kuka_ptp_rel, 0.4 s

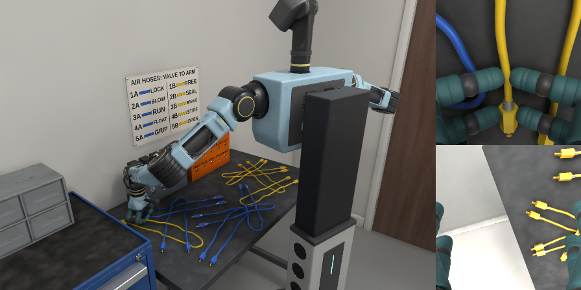R joints -40 65 32 136 69 -97 -61, 302 -364 1031, 0 0 -100, 0 100 0, 112, tips 19 -66 131, 19 66 131, -19 66 131, -19 -66 131. L joints 0 56 -19 79 58 -68 -54, 374 478 812, 0 0 -100, -57 82 0, 2, tips 19 8 108, 19 -10 108, -19 -13 107, -19 13 107. Torso joints 832. Base. Camera -662 764 1549, 79 -49 -37, -54 -84 -2

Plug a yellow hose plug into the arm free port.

R: PTP_REL {A1 -0.05, A2 -0.07, A3 0.05, A4 0.02, A5 -0.04, A6 -0.01, A7 -0.05}
L: PTP_REL {A1 -0.96, A2 1.28, A3 0.81, A4 1.93, A5 0.71, A6 -0.70, A7 0.83}
L: GRIP(0.3)
L: SET_thumb({thumb_x 0.0, thumb_y 1.5, thumb_z 2.1})
L: SET_index({index_x 0.0, index_y -3.1, index_z 3.5})
L: SET_middle({middle_x 0.0, middle_y -3.2, middle_z 3.8})
L: SET_ring({ring_x 0.0, ring_y 2.7, ring_z 3.9})
